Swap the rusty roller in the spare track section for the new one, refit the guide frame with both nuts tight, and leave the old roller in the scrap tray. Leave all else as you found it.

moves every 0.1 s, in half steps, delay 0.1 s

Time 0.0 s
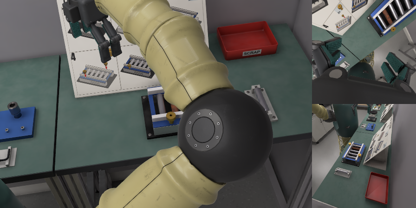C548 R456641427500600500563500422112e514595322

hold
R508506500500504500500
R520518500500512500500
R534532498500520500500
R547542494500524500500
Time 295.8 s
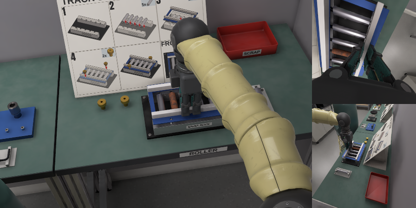C548 R510690419499600499512499401012e538625303

R500486500
R501486501
R499486501
R497490500
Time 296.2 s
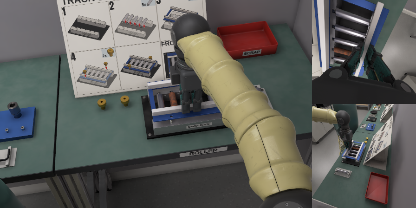C548 R510688419499600499512499401012e537624302

R497494500
hold
hold
R487492496
R473484492
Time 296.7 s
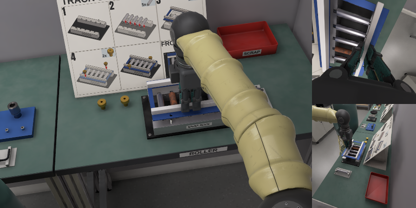C548 R509687419499600499512499401012e537623302

R459482489
R452488488
R449492485
R449496482
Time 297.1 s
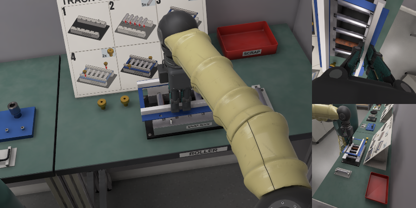C548 R500684416500600499512500401012e535620302

R447498482
R444498482
R444498482e496494504
R442498483
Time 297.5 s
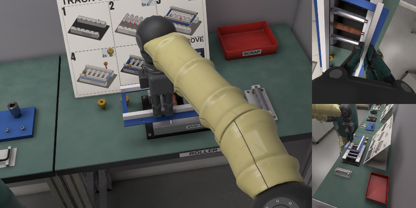C548 R488684412500600499512499401012e534617302

R445500483
R447500482
R445498481
R445498481
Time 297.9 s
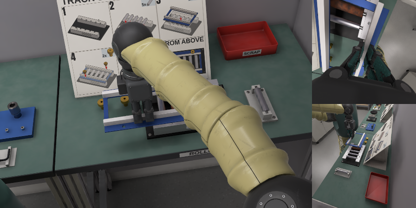C548 R476685408500600500512500401012e532614303

R447500482
R447500482
R448502484
R447504485
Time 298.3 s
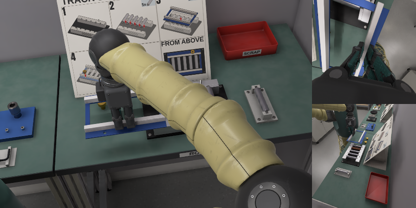C548 R464685404500600500512500401012e530611306

R442514486
R442524486
R452532491
R469536497
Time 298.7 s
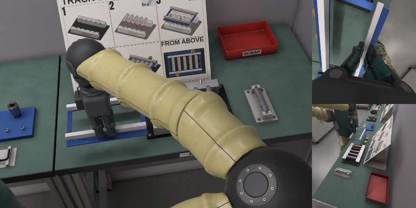C548 R452689401500600500512500401012e527608312

R486542500
R499544499
R501540499
R500530500
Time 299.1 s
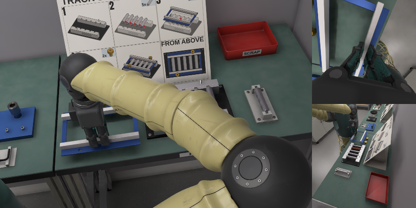C548 R449699401499600499512499401012e528611316

R500514500
hold
R500498500
hold
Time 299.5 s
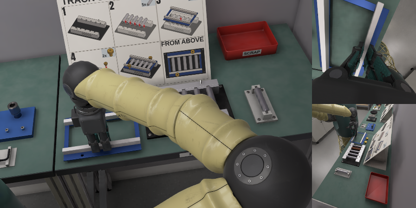C548 R449702401499600499512499401012e529612316

hold
hold
R499500499
R497502500
R497502500
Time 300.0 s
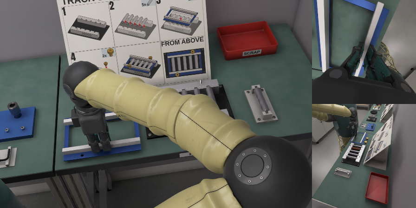C548 R449702401499600499512499401012e529612317

R500502500
R500502500
R499504499
hold
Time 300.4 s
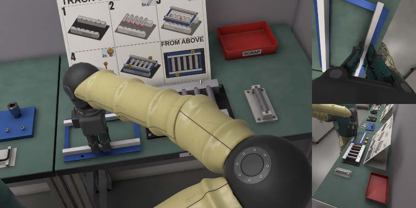C548 R449703401499600499512499401012e529613317

R497502500
R500504500
R500504500
R500498500500500500500
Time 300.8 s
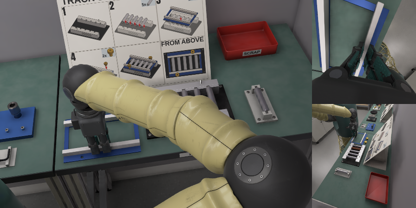C548 R449704401499600500512500401012e529613317

hold
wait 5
R499500499
hold
R500500500499500499500
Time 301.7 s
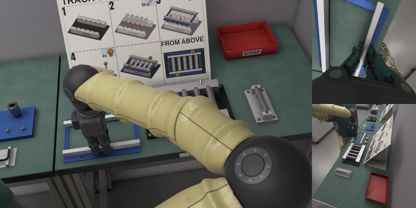C548 R449704401499600500512500401012e529613317

R500502500499500499514
hold
R499500501499500499513
hold
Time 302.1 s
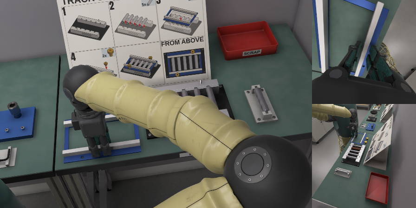C548 R449704401500600500512500401032e529613317

R500500500500500500500
hold
hold
hold
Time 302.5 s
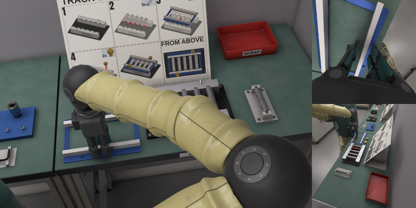C548 R449704401500600500512500401032e529613317

R497482500
R497464500500502500504
R504450504500510500500
R514444512500518500509
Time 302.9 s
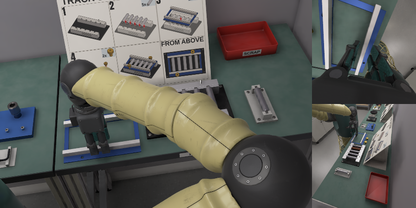C548 R449697401500600500509500400035e527610315

R531442523500526500500
R542448529500530500503
R549466531500532500500
R548482529500534500500
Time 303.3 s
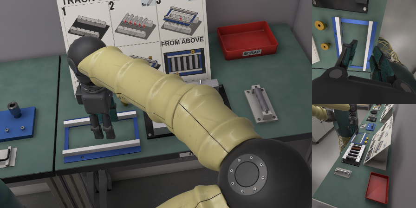C548 R458687406499600500487500401045e526606310

R543492525500534500500
R538494522500534500503
R535494522499534499500
R534496523500532497500
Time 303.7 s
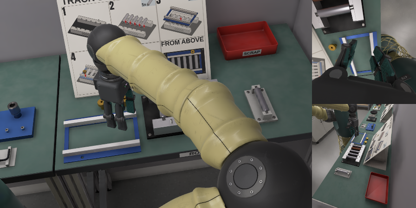C548 R467685412499600499461499408048e525604309

R534496523501532499500
R535496522501534499503
R536496523500534500500
R534496523500534500500
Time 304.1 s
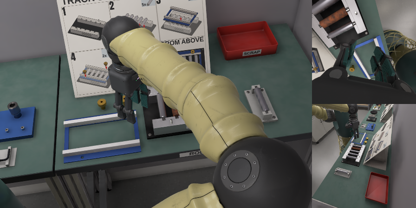C548 R475684417499600499439499421051e524603310

R534498523501534499500
R531500520501532499500
R531500520500532500500
R534498520500534500504
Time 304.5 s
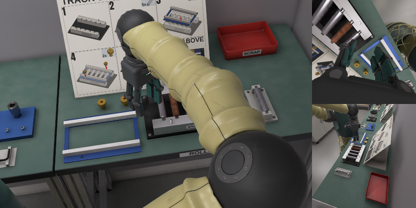C548 R482684421499600500421499439051e522601311

R535498522501534499500
R535500522500532497500
R536502520499532499500
R539502520500534500500
